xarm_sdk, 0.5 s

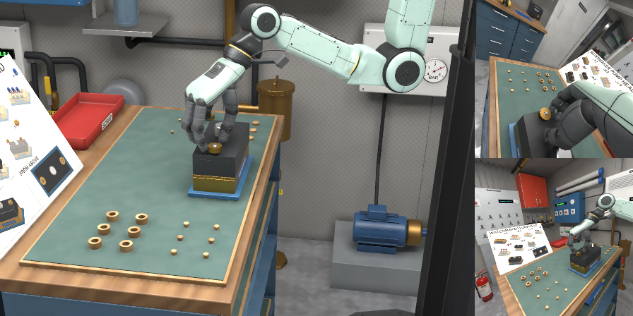R 540 110 131, 2 1 -100, 91 42 2, 29, tips 19 32 148, 31 85 151, 8 75 149, -13 48 80. Base. Camera 672 1443 720, -12 -90 -43, -99 13 1
arm.set_servo_cartesian([539.6, 110.2, 130.8, 178.8, -0.4, 115.0])
arm.set_gripper_position(212)
arm.move_thumb(19.2, 32.4, 148.4)
arm.move_index(31.5, 84.9, 150.7)
arm.move_middle(7.6, 75.5, 148.6)
arm.move_ring(-13.3, 48.0, 79.6)
base.move(0.0, 0.0, 0.0)

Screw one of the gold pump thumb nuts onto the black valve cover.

arm.set_servo_cartesian([549.1, 143.4, 131.0, 179.0, -0.2, 114.9])
arm.set_gripper_position(206)
arm.move_thumb(19.6, 32.5, 148.5)
arm.move_index(31.1, 79.3, 150.1)
arm.move_middle(8.2, 79.4, 149.7)
arm.move_ring(-13.3, 48.4, 79.2)
base.move(-0.1, 0.0, -0.1)
